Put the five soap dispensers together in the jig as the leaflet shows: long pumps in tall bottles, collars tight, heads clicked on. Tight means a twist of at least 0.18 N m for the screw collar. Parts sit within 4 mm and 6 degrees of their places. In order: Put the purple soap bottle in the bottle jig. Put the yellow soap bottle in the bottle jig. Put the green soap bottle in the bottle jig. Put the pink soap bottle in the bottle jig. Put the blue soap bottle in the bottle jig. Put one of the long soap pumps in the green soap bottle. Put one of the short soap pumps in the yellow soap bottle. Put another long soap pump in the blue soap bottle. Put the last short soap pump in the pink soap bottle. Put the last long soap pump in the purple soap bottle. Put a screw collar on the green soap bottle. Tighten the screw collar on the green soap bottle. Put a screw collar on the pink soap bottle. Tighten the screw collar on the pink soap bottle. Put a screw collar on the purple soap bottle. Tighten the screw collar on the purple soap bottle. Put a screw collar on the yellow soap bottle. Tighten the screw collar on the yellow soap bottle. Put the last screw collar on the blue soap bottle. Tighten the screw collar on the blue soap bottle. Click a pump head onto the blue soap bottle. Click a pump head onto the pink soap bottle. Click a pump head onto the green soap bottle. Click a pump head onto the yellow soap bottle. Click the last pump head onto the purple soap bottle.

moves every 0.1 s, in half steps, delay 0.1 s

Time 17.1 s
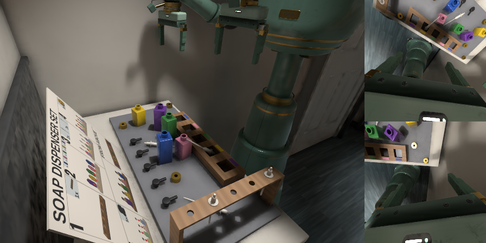C533 R491552468500600500428500570110e553524494 L539541395500600500429500570110e592465351

hold
B502502497
B507508488
B513516476
B519524464
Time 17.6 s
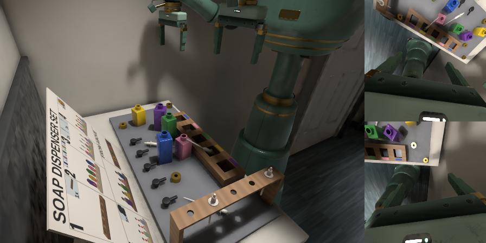C533 R492552468500600500431500572110e555524491 L537541394500600500431500572110e589465347

B524530455
B528533450
B529534448
R499500502 L499500502 B528534449
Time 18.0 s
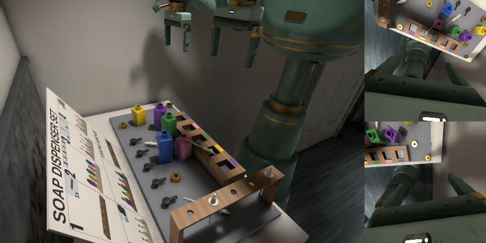C533 R497552466500600500442500581110e563524481 L532541386500600500442500581110e576465333

B526531453
B522526461
B516520471
B509512482
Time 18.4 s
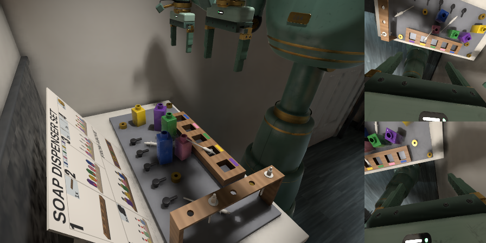C533 R501552464500600500451500587110e568524471 L526541380500600500452500587110e564465323

hold
hold
hold
hold
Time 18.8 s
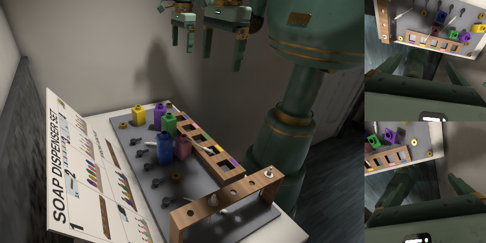C533 R501552465500600500452500588110e568524470 L525541381500600500453500588110e563465322

hold
hold
hold
hold
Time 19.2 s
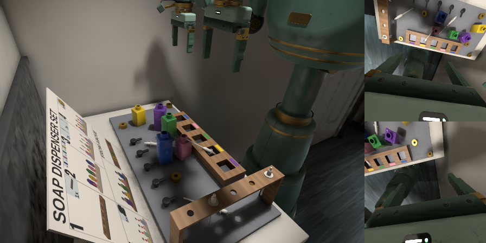C533 R501552464500600500452500588110e568524470 L525541380500600500453500588110e563465322

R498500493500504500460 L502502501499502504460
R491498482500508500460 L500508500498504506460
R487498468500512500460e484500481 L501514498497506510460
R482500459500518500487 L503520500494510516460
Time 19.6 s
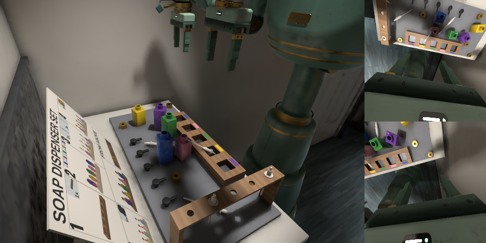C533 R500552461500600500457500590061e567524468 L525543380496600499455499589068e563465322

R476498448500524500500 L502526501492514522460
R474498438500528500500 L502530501491516526488
R473496430500530500500 L502530501492516528500
R471496426500532500500 L503532503492516528500
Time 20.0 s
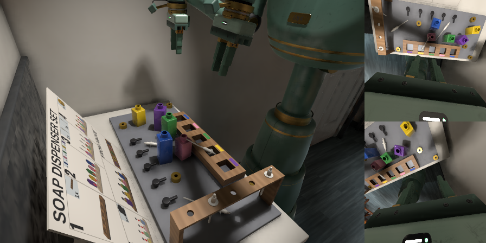C533 R494552448501600500475500597058e561524458 L525549381478597494465498594026e563467322

R470496427499534502500 L502532504491516529500
R470498430499532502500 L500532506491518529500
R472496431499530502500 L502530510492518528500e473472538
R472496431500530500500e469486469 L504530508492516528500e441410591
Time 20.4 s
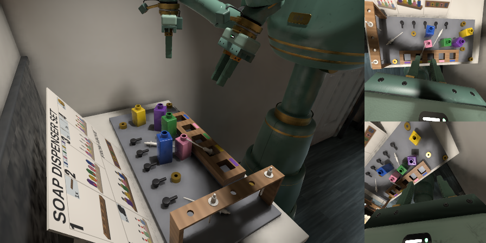C533 R488551433500600500499500600058e554521448 L526556382458590493478497597026e562468326

R474496441500526500500 L502524501492514522500e436386634
R479496456499522502500 L500514494494508513500e462422610
R489498475499512502500
hold
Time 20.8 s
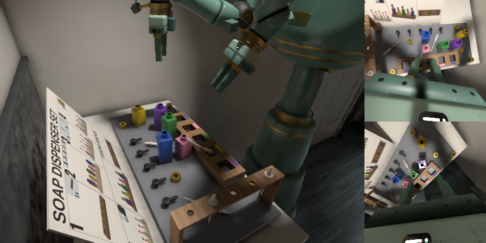C533 R483551424500600500515500599058e549519444 L525559382447584493485499599026e553453346

hold
R501498498 L500500500
hold
R500498503e502504491 Le499498504
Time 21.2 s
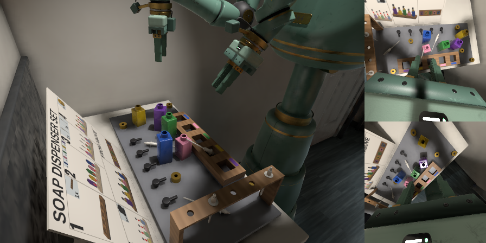C533 R484551423500600500514500599058e549518444 L525559382447585493484499599026e553452346

Re503510481 Le499498502
Re501514477 Le498502499
R501500498e501514480 Le500502497
hold
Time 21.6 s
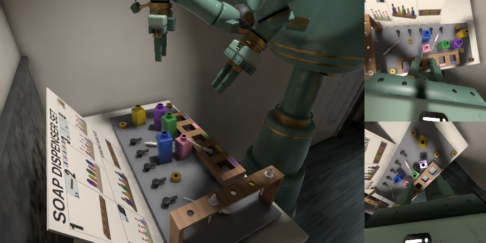C533 R484551423500600500514500599058e550521440 L526559382447585493485499599026e553453346

hold
hold
hold
hold
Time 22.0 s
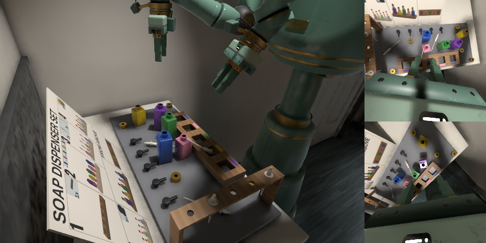C533 R484551424500600500514500599058e550521440 L526559382447585492484499599026e553452346

hold
R500506500e500506500 L500506500e501508498
R500516500e500518500 L500518500e500520497
R500530500e500532497 L503530500e501534496
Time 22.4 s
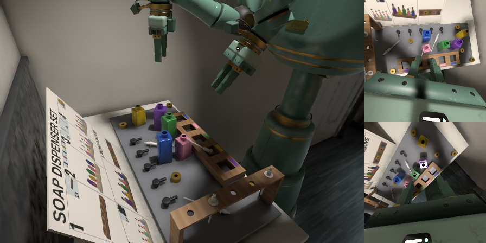C533 R484552423500600500514500599058e550523440 L525561382447585493484499599026e553454346

R500542500e500542500 L503542500e501546496
R500552500e501548508 L500552500e500556497
R502554501e500548513 L500554500e500556497
R502548501e500546506 L500548500e500550497
